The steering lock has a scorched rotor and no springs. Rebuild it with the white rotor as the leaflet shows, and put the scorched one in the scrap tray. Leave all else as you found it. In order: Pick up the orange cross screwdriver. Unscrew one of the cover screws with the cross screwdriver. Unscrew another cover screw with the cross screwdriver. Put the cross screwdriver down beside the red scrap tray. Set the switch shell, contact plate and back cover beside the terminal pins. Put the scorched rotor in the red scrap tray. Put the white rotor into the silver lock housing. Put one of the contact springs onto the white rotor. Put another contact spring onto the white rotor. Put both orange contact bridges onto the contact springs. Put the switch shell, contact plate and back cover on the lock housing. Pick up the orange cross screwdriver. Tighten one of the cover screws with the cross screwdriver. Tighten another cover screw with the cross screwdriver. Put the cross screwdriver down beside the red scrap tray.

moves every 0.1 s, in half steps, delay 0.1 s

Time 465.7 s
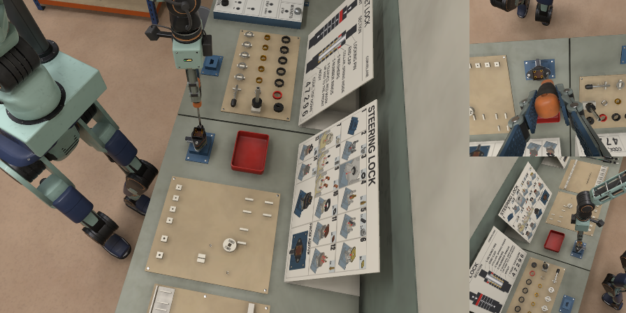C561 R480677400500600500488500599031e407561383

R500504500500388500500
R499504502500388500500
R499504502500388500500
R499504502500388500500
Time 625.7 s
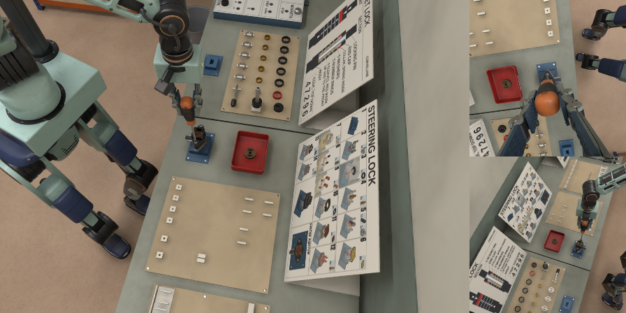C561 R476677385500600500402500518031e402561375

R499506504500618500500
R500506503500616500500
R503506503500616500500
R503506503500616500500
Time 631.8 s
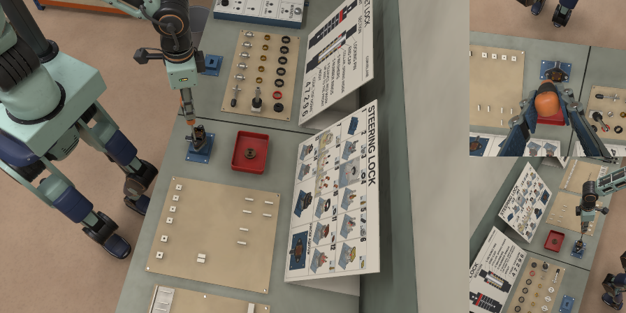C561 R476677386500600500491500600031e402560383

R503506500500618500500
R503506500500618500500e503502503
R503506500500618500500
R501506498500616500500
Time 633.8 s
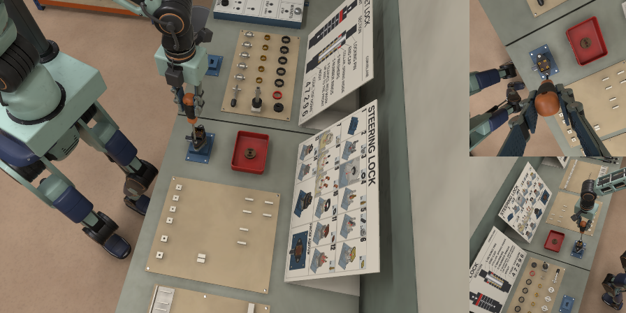C561 R477676386500600500597500474031e403560388

R497498500501386498500
R497498500500386500500
R499500502500384500500e500502484
R499500502500384500500
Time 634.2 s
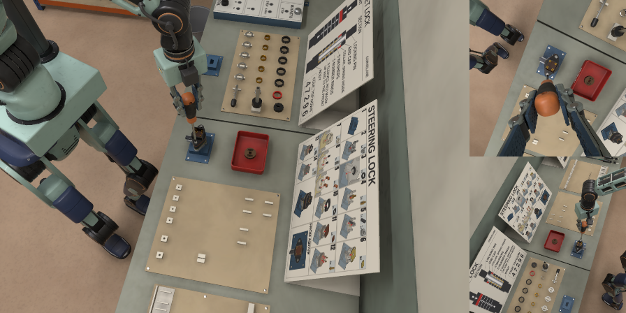C561 R477676386500600500582500557031e402559386

R498500499500386500500
R497500500500386500500
R498500499500386500500
R498500499500386500500
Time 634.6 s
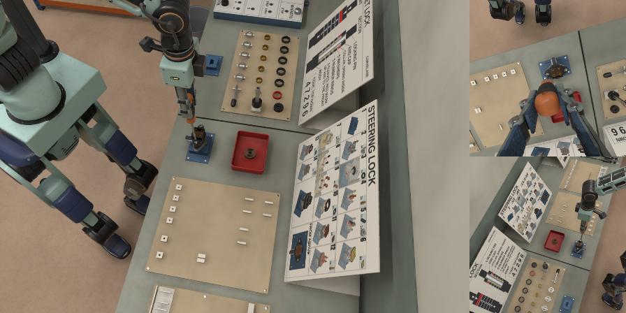C561 R476676386500600500508500600031e402560384

R498500499500386500500
R498500499501386498500
R498500499501386498500
R500500497500388500500
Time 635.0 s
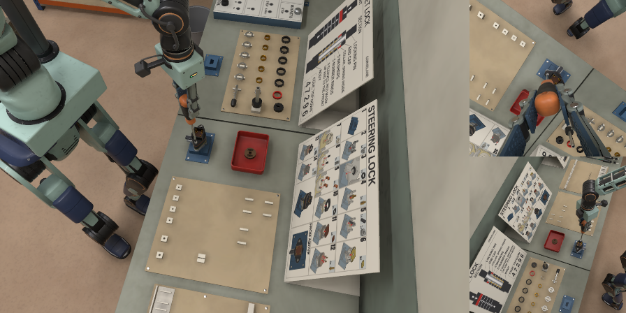C561 R476676386500600500429500571031e401560381

R500500497500386500500e501504474
R501498498500386500500
R501498498500384500500
R501500498500394500500
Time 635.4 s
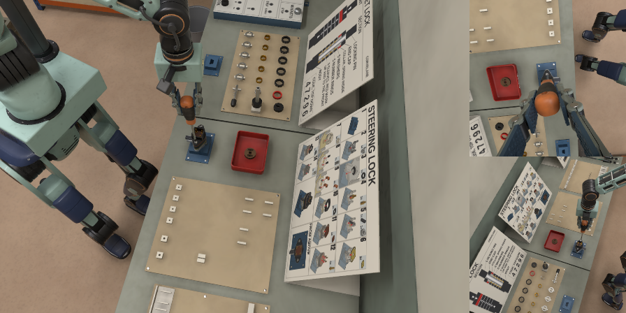C561 R476676385500600500400500492031e401561376

R501508498501434498500
R500512500501478498500
R500510500
hold
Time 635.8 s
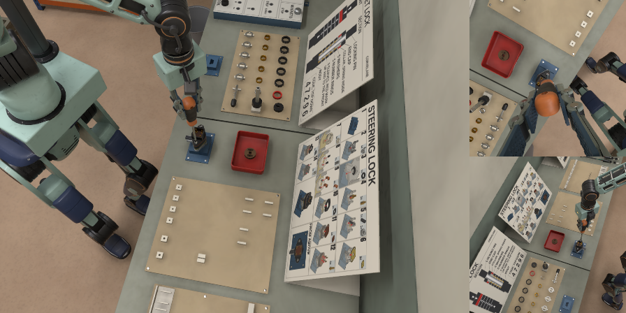C561 R476677385500600500417500444031e402562373

R500504500500500500500
hold
hold
hold
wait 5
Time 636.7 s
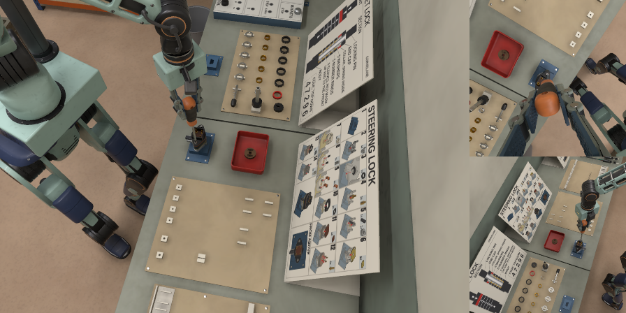C561 R476677385500600500418500443031e402562373

R499504502500550500500
R499504502500598500500
R500506503500614500500
R500506503500616500500
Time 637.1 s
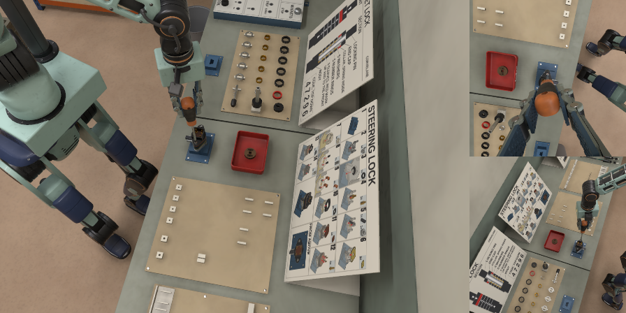C561 R476677385500600500401500486031e402561376

R500506503500618500500
R500506503500616500500
R500506503500618500500
R502506501500618500500
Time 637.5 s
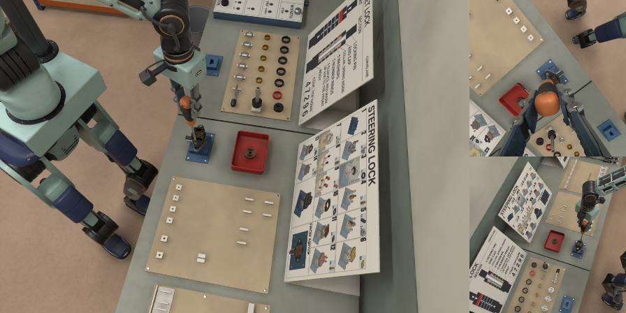C561 R476677386500600500425500566031e402560380

R500506500500618500500
R500506500501616498500
R500506500500618500500
R502506501500618500500
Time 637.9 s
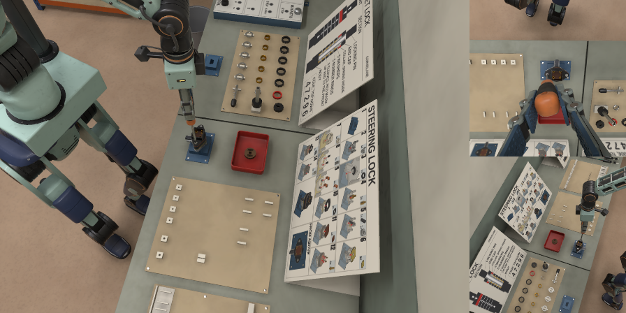C561 R476677386500600500503500600031e402560384

R502506501500616500500
R503506500500616500500
R501506498500618500500
R501506498500618500500
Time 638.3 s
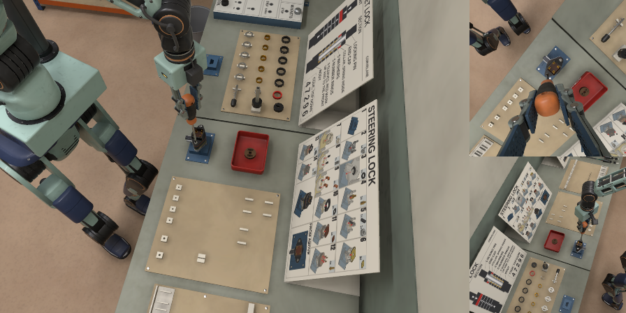C561 R477677386500600500578500563031e403560386

R501506498500618500500
R501506498500618500500
R501506498500616500500
R498506499500616500500
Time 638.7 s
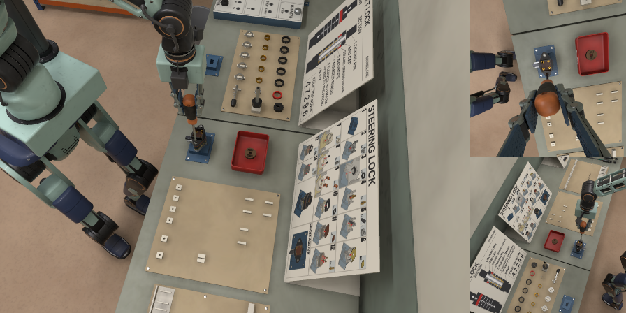C561 R477677386500600500598500481031e403560388

R498506499500618500500
R498504499500608500500e502502501
R500498500500570500500
R500492500
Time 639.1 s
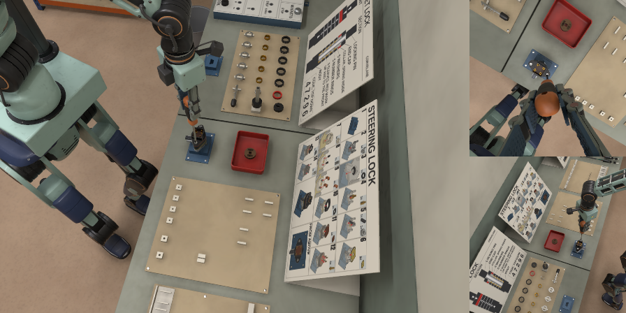C561 R477677386500600500555500416031e403560390

R498492499499506502500
R500496500499494502500
R502498501500452500500
R502498501500408500500
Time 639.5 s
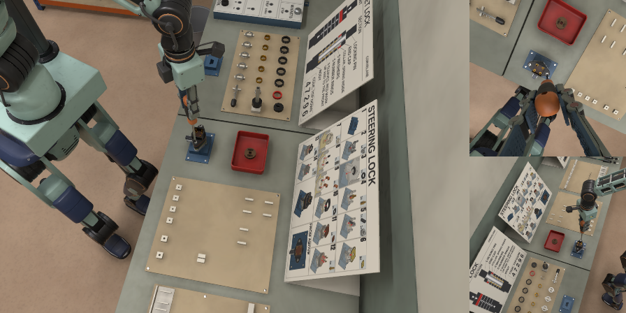C561 R477676386500600500556500417031e403559390

R500500500500390500500
R499500502500386500500
R499500502503384500500
R499500502503386500500
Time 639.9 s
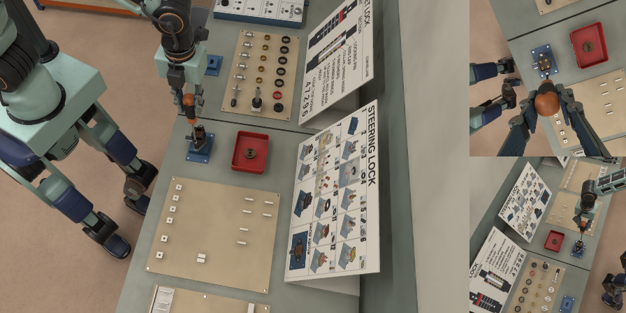C561 R477676386500600500599500486031e403559388

R499500502500388500500
R499500502498384499500
R499500502500384500500
R500500500500386500500
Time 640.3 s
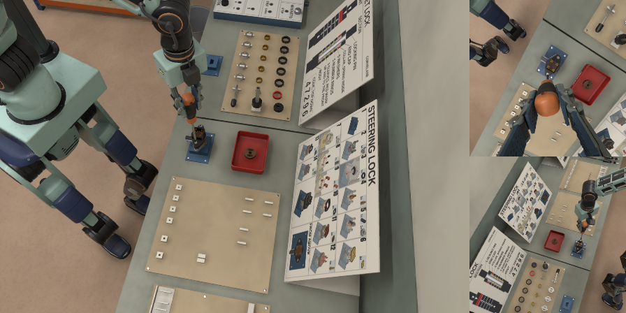C561 R477676386500600500575500566031e402559387

R498500499500384500500
R497498500500386500500
R498498499500386500500
R498500499500384500500
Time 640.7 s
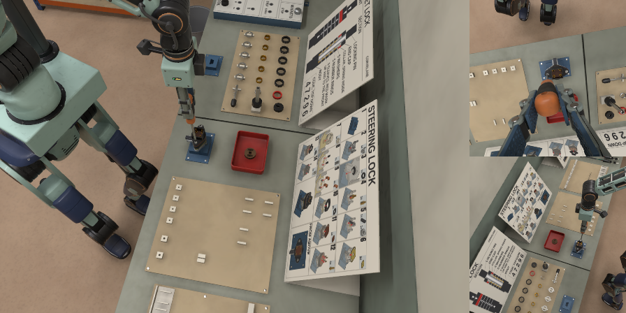C561 R476676386500600500497500600031e402560385

R498500499500388500500e499502483
R498500499500388500500
R500500497500386500500
R501500498500386500500
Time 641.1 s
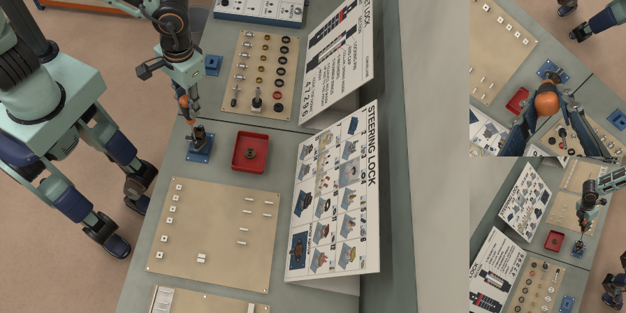C561 R476676386500600500422500563031e402560382

R501500498501386498500
R501500498501386498500
R501498498500386500500
R501500498500392500500
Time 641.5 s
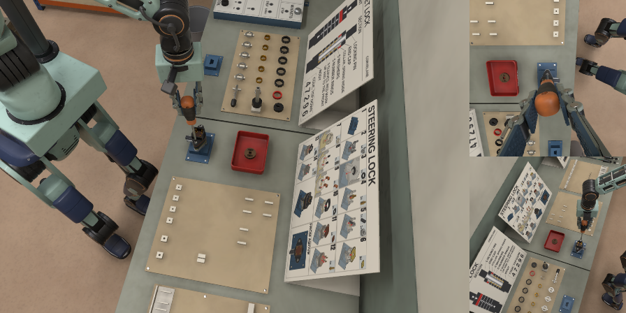C561 R476676385500600500402500481031e402560379

R500508500500434500500
R500512500
R500508500
R499504502500500500500
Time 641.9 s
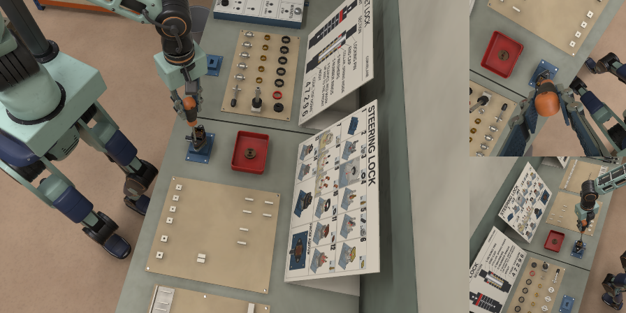C561 R476677385500600500417500444031e403561375

hold
hold
R499504502500548500500
R499504502500598500500
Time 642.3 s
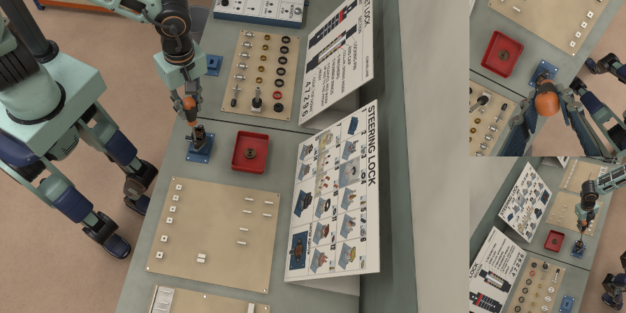C561 R476677385500600500415500448031e402561376

R499504502500614500500
R499504502500616500500
R499504502500616500500
R499504502500616500500
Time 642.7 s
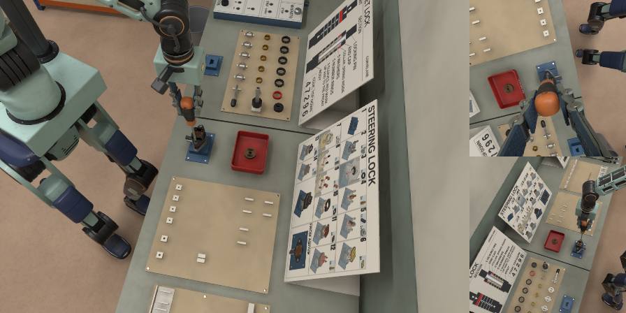C561 R476677386500600500404500529031e402560380

R502504501500616500500
R502506501500618500500
R502504501500616500500
R502504501500618500500
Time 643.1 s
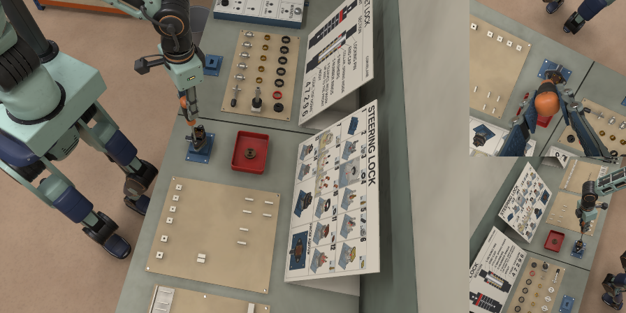C561 R476677386500600500460500592031e403560383

R502506501500618500500
R500506500500618500500
R501506498500618500500
R501506498500616500500
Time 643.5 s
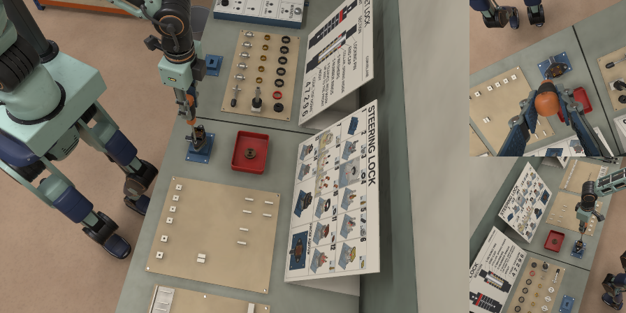C561 R477677386500600500545500589031e403560386

R501506498500618500500
R500506500500618500500
R501506498500618500500
R501506498500618500500
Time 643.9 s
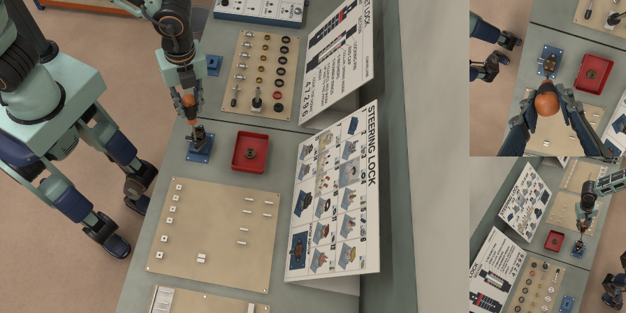C561 R477677386500600500597500524031e403560388

R501506498500618500500
R498506499500618500500
R498506499500618500500
R498504499500608500500e503500500
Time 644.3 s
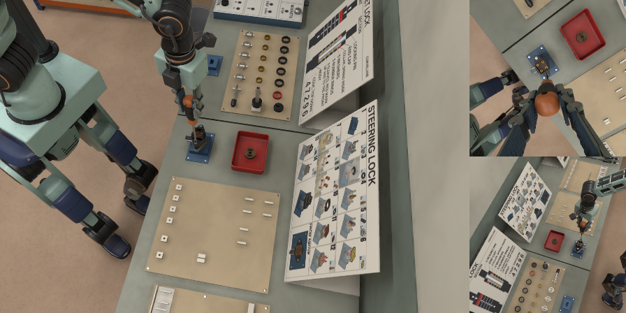C561 R477677386500600500581500441031e403560390

R500498500500568500500
R500492497
R498490499500506500500
R500494500499494502500
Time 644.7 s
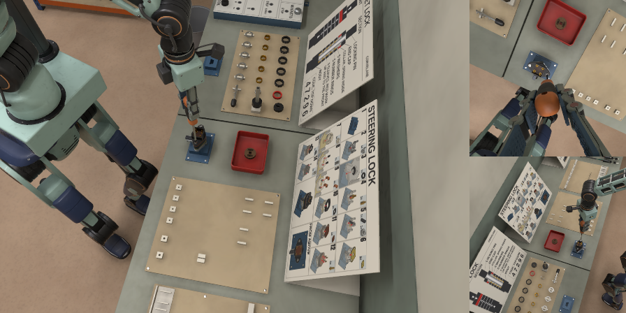C561 R477676385501600500551500414031e403559390

R502500501499452502500
R502500501500408500500
R500500500501390498500
R499500502500388500500
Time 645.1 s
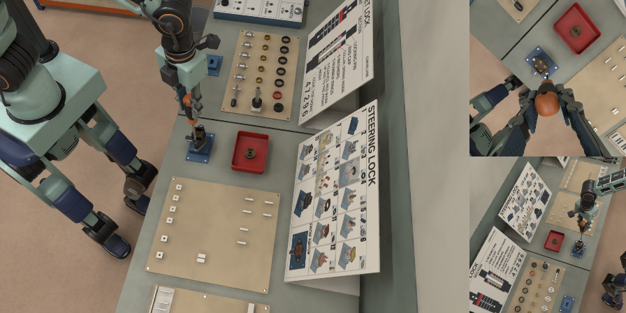C561 R477676386500600500584500446031e403559390

R500500503500386500500
R500498503500386500500
R499498502500386500500
R497500500500384500500
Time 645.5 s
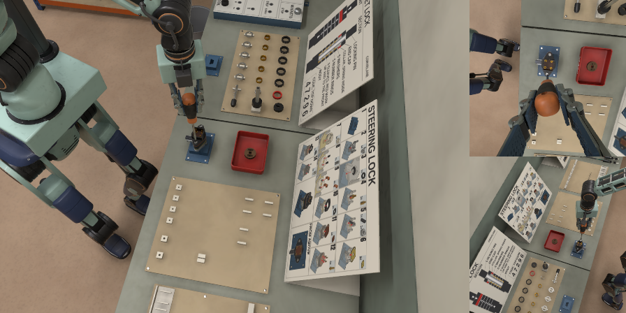C561 R477676386500600500596500528031e403559388

R498500499500386500500
R500500500500386500500
R499500502500386500500
R497500500500386500500
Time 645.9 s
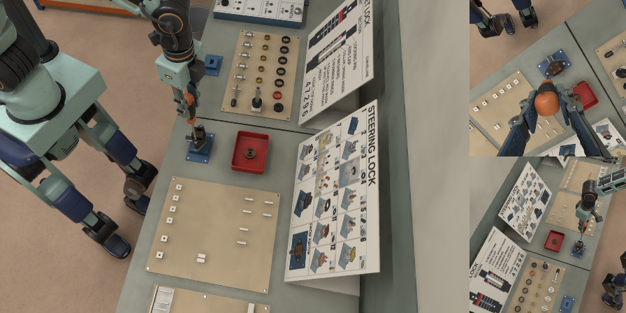C561 R477676386500600500540500592031e402559386

R498500499500386500500
R498500499500386500500
R498500499500386500500
R498500499500388500500
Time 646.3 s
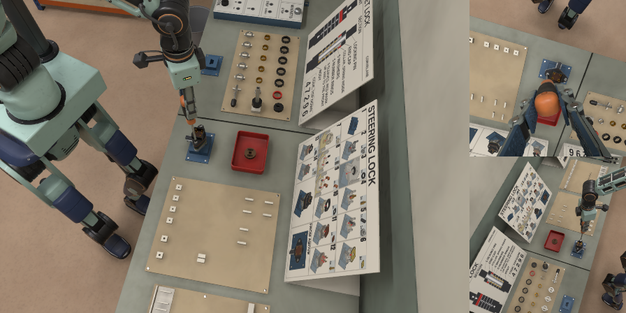C561 R476676386500600500456500590031e402559384

R498498499500386500500
R501498498500384500500
R501500498500384500500
R501500498500386500500e498504477
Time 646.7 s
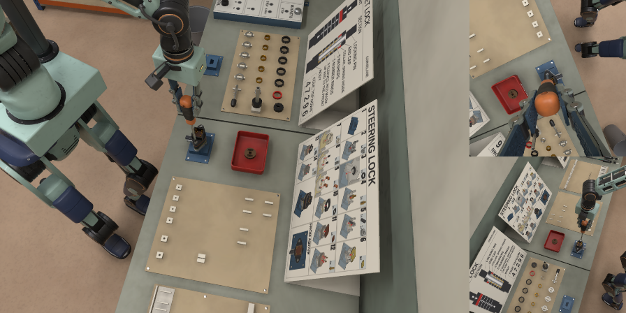C561 R476676386500600500403500524031e402560382

R501500498501388498500
R501500498501392498500
R500506500500432500500
R500512500500478500500
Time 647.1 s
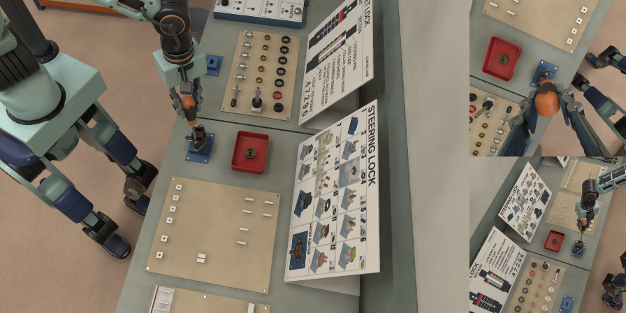C561 R476676385500600500415500447031e402561377

R500510500
R499504502500500500500
hold
hold
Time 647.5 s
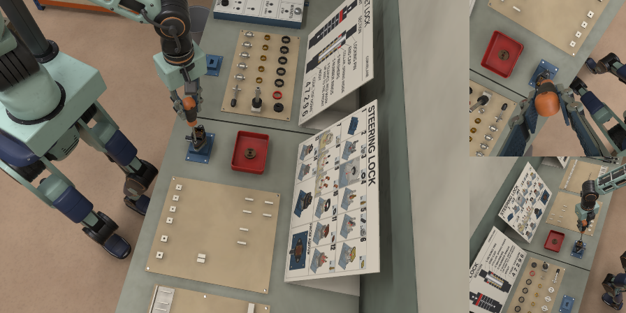C561 R476677385500600500417500444031e402561377

R500504500
hold
hold
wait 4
R500504500500508500500
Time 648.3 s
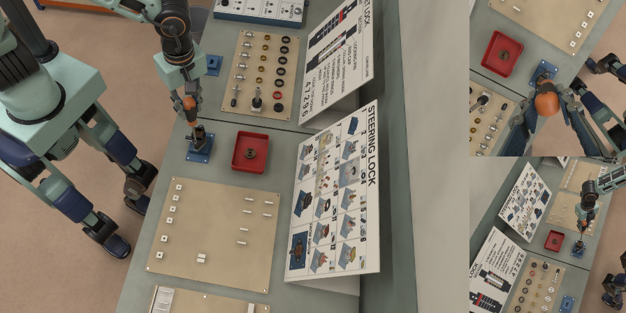C561 R476677385500600500417500444031e402561377

R499504502500548500500
R499504502500592500500
R499504502500612500500
R499504502500616500500
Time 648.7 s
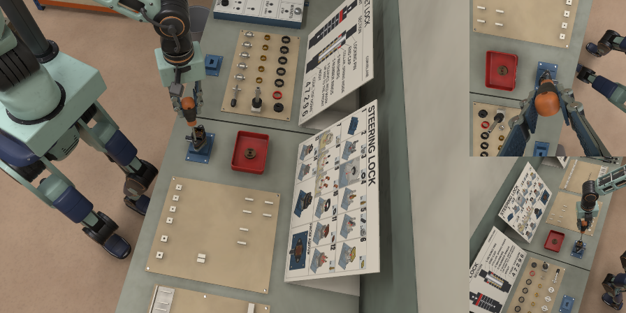C561 R476677385500600500401500486031e402561379

R499504502500616500500
R500504503500616500500
R502504501500620500500
R502504501500618500500
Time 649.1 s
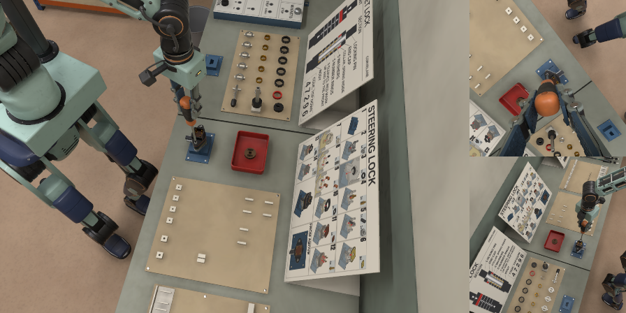C561 R476677386500600500425500567031e402560382

R502504501500616500500
R500504500500616500500
R500504500500616500500
R500504500500618500500
